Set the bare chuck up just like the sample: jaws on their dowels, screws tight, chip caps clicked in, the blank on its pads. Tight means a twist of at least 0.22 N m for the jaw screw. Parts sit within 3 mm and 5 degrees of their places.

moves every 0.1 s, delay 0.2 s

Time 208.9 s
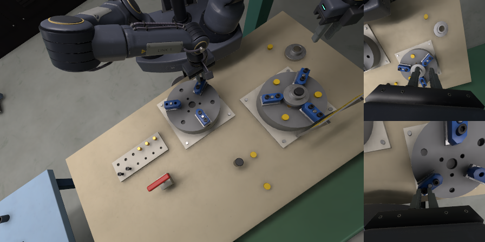C571 R492661344500600501408501460015e433562312 L583621345499600500599501514024e552526406

R496500498499564502500
R496500498499563502500
R495500498500563502500e507485514
R495500498500563502500e507486514
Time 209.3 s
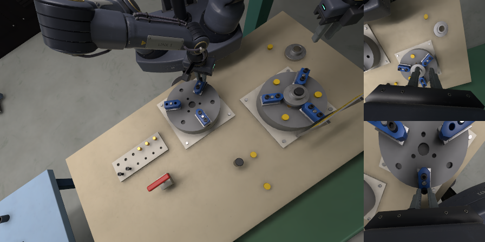C571 R493661344501600501418501557015e437553318 L584621345499600500599501514024e552526406

R495500499500563502500e509485515
R494500499500565503500e510484517
R494500500500563503500e510485518
R494500500500563502500e510486518
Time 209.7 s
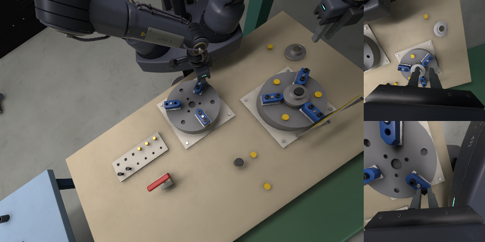C571 R493661343501600501493499600015e440547324 L583621345499600500599501514024e552526406

R494500501500565502500
R494500501500564502500
R495500502501563502500
R495500502501564502500
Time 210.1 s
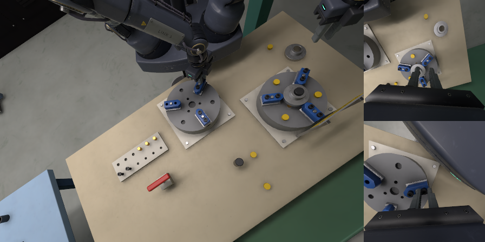C571 R493662343501600500565499576015e443543330 L583621345499600500599501514024e552526406

R496500502501564502500
R496500502501563501500e512491520
R496500502500564501500e512492520
R497500502500563501500
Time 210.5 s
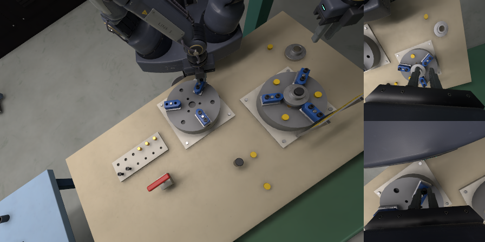C571 R492662343501600500599499485015e450537341 L583621345499600500599501514024e552526406

R497500502501563501500
R498500502501564501500
R498500502500561501510
R499500501500540501508
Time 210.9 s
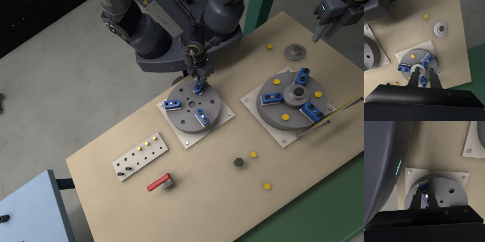C571 R492662343500600500550500413015e455534350 L583621345499600500599501514024e552526406

R499500501500518500500
hold
hold
hold
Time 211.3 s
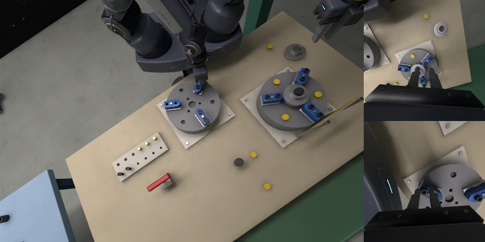C571 R492662343500600500516500401023e458533354 L583621345499600500599501514024e552526406

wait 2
R499499500500476500500e493502489
R499499501500451500500
R499499500500438499500
R499499501500438499500
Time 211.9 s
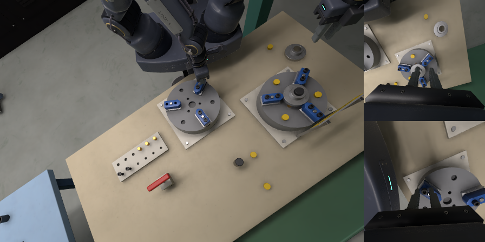C571 R492662343500600500547500412023e455534350 L583621345499600500599501514024e552526406

R498499501500438499500e485507476
R499499501500438499500
R499500501500438499500
R499500501500439500500
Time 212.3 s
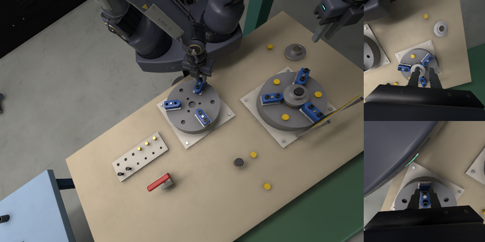C571 R491661343500600500599500483023e449537341 L583621345499600500599501514024e552526406

R498500501500439500500e487512478
R499499501500440499500
R499499501500439499500
R499499501500438499500
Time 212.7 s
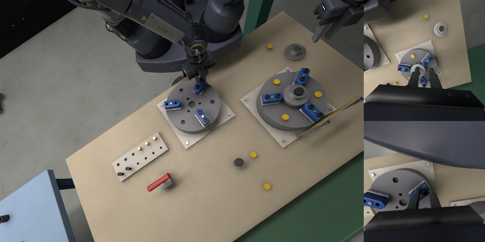C571 R492662343500600501576500565023e444541332 L583621345499600500599501514024e552526406

R499500501500439499500
R499500501499439499500e490515481
R499499501499439499500
R499499501500439500500
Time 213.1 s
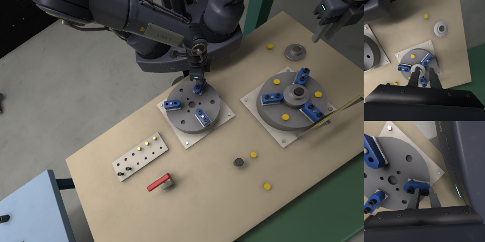C571 R492662343500600500496500600023e440547324 L583621345499600500599501514024e552526406

R499500501500439500500
R499500501500438499500
R499499501500437499500
R499499500500437499500e492517486
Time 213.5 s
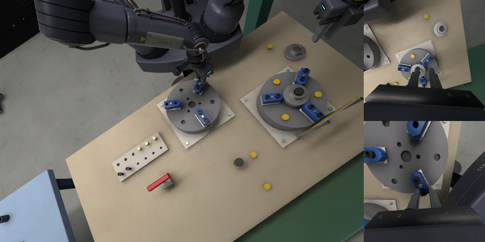C571 R492661343500600500420500560023e436553318 L583621345499600500599501514024e552526406

R499500501500438499500
R499500501500438499500
R499499501499438499500e494517489
R499499501499438499500
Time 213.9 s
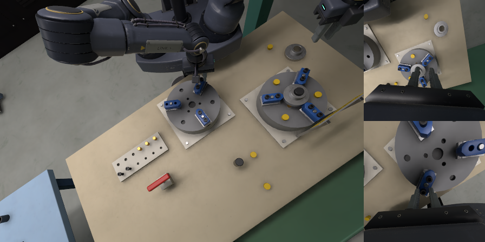C571 R491661343500600500403500475023e433560313 L583621345499600500599501514024e552526406

R499500501500437499500
R499500501500441500476
R499500500500461500500
R499499501500482500500
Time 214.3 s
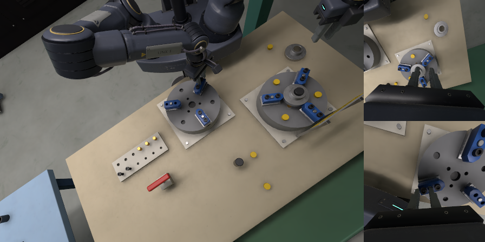C571 R491661343500600500456500410023e431566309 L583621345499600500599501514024e552526406

hold
hold
hold
hold
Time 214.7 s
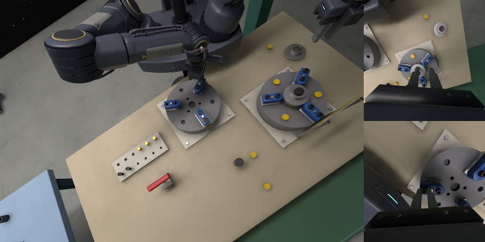C571 R492661343500600500472500404013e431567309 L583621345499600500599501514024e552526407

R498500500500525500500e500497502
R498500500500550500500
R498500499499562501500
R498500499499563501500e506485509
R498500499499563501500
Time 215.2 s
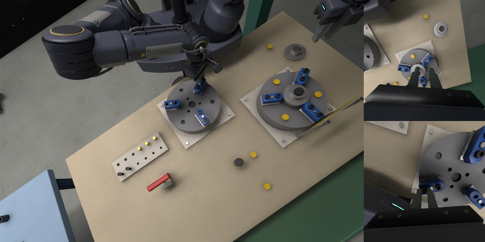C571 R492661344500600500426501433013e432563311 L583621345499600500599501514024e552526406

R497500498500564501500
R497500498500564502500
R496500498499563502500e507485512
R496500498499562502500
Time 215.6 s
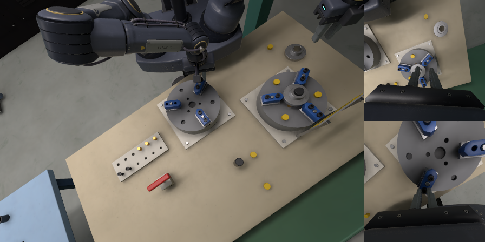C571 R492661344501600501401501517013e434557315 L584621345499600500599501514024e552526406

R496500498500563502500
R495500499500564502500
R495500499499564502500
R495500499500563503500e510485516
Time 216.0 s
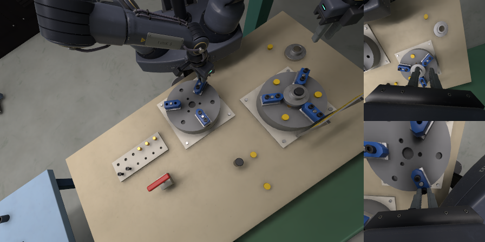C571 R493661343501600501451500587013e437551320 L583621345499600500599501514024e552526406

R494500500500564503500e510487516
R494500500500564502500
R495500501500564502500
R495500501501563502500
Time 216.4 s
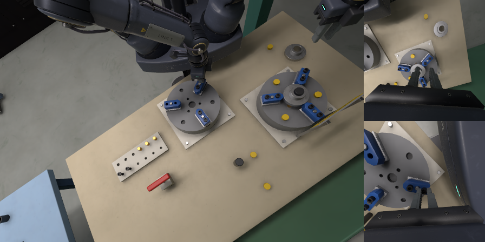C571 R493661343501600500537499593013e441544327 L583621345499600500599501514024e552526406

R495500502501562502500
R495500502500563502500e512489519
R496500502500563502500
R496500502501563501500
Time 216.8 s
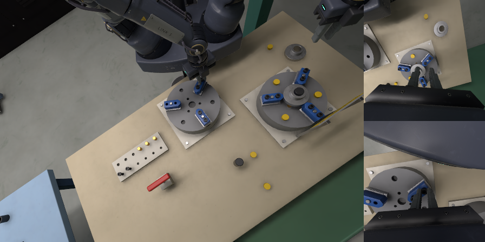C571 R492661343501600500596499529013e446539336 L583621345499600500599501514024e551526406

R497500502501563501500
R497500502500563501500
R497500502500564501500
R498500502500562501500e513495521
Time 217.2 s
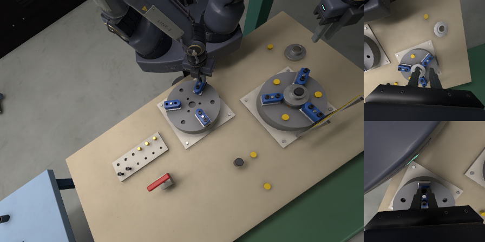C571 R492661343501600500582500443013e452535345 L583621345499600500599501514024e552526406

R498500501500560501510
R499500501500539500500
R499500501500519500500
hold
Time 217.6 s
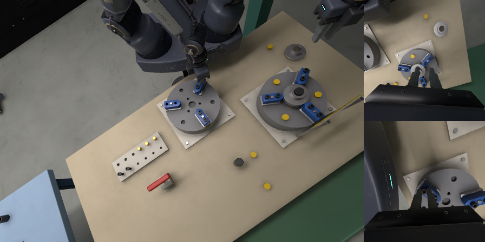C571 R492661343500600500520500402014e456534353 L583621345499600500599501514024e552526406

hold
hold
hold
R498487500500498500500
R495476497500496500510
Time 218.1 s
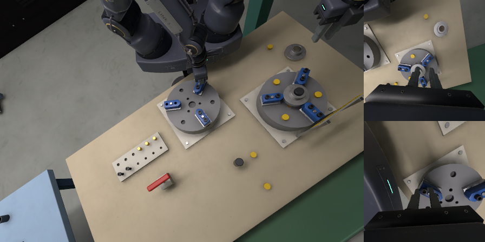C571 R492662343500600500515500401023e457534353 L583621345499600500599501514024e552526406

R483478484500490499500
R470489469500484500500
R462499460500481500500
R461504458499481500500
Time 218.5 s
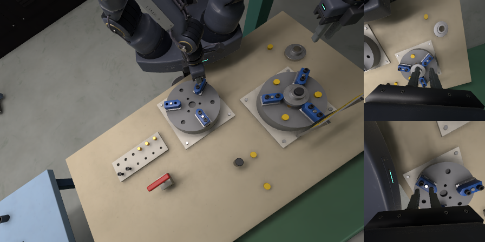C571 R485654337500600500529500404029e445530351 L583621345499600500599501514024e552526406

R459506458499481500500
R460506459499482500500
R460506458500481500500
R461506459500481500500
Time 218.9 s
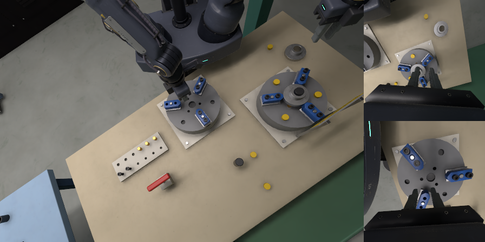C571 R469656319500600500553500415033e432533342 L583621345499600500599501514024e552526406

R460507458499481500500
R460508458499481500500
R460508458499481500500
R460508459499481500500
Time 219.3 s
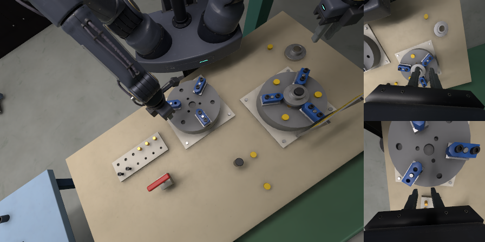C571 R453659301501600500574500433033e420538334 L583621345499600500599501514024e552526407

R461508459499481500500
R461508459500481500500
R461508458500481500500
R462508459499481500500
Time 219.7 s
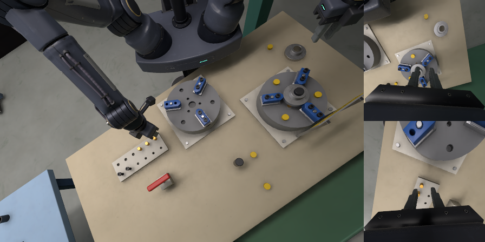C571 R438663286501600500588500453033e411543329 L583621345499600500599501514024e551526407

R461508459499481500500
R460508459499481500500
R461508459499481500500
R463510461499482500500
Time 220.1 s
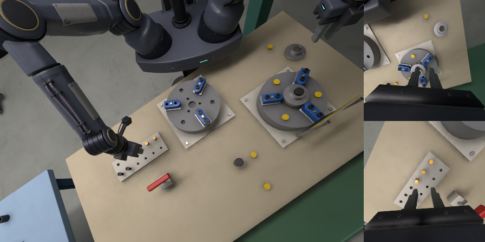C571 R420667266501600501598499482033e400556321 L583621345499600500599501514024e551526407

R472520470499484500500e485534484
R482530482499487500500
R492529493
R498521498
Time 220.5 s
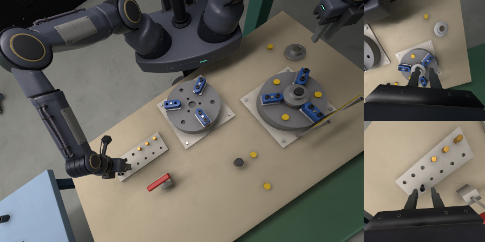C571 R408675253501600501600499505033e394570314 L583621345500600500599500514024e552526407

R501510500
hold
hold
hold
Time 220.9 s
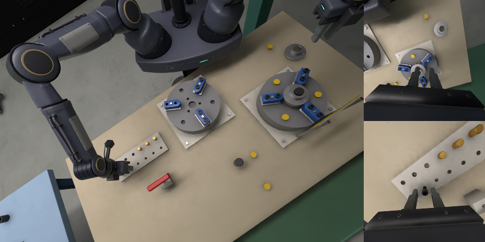C571 R407681252501600500600499506033e394574312 L583621345500600500599500514024e551526407

R500499501500499500500
R500499501500499500466
hold
hold
hold
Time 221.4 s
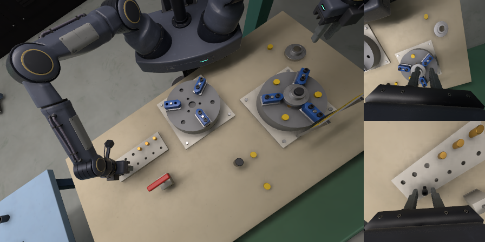C571 R407681252501600500600499507033e394573312 L583621345500600500599500514024e552526406

hold
hold
R500493501
R500481501500498500500
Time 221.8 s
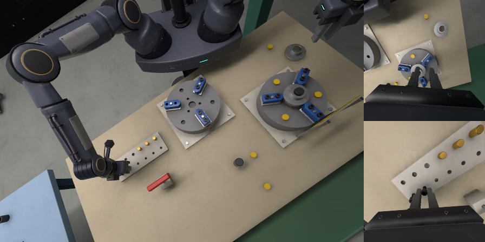C571 R407681252501600500600499507015e394573312 L583621345500600500599500514024e552526406

R504472505500487500500
R510469512499470500500
R516473520499458500500
R522479527500453500500
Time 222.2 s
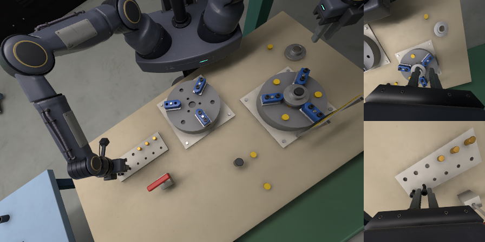C571 R409671254501600500596500527015e393567316 L583621345500600500599500514024e552526407

R526485532500452500500
R526487532500452500500e493487514
R526487532500451500500
R526488532500451500500
